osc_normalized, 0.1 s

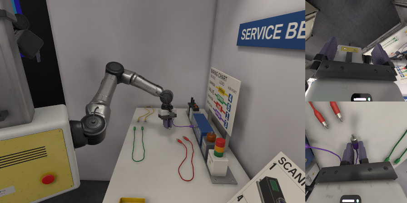R 114 -656 933, -13 2 -99, 14 99 0, 15. L 449 -9 1310, 0 0 -100, 0 -100 0, 94. Base. Camera -613 -159 1401, 83 -45 -34, -48 -88 0

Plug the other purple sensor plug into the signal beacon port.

[-0.145, 0.028, 0.026, -0.004, -0.004, 0.157, 1.00, 0.000, 0.000, 0.000, 0.000, 0.000, 0.000, -1.00, 0.000, 0.000, 0.000]
